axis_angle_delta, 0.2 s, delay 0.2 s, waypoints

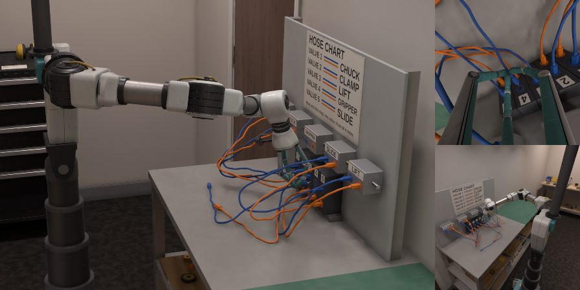R 724 -188 107, 27 1 -96, 84 49 24, 2, tips 0 -4 199, 11 4 198, -5 3 198. Base. Camera -143 -2156 1025, 27 90 -34, 96 -29 1

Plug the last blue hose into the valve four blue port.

position: 0.4 -0.1 0.0; gripper: 0.0; thumb: 0.0 0.4 -0.1; index: -1.3 -0.5 -0.6; middle: 0.6 -0.2 -0.2
base: -0.1 0.1 0.0
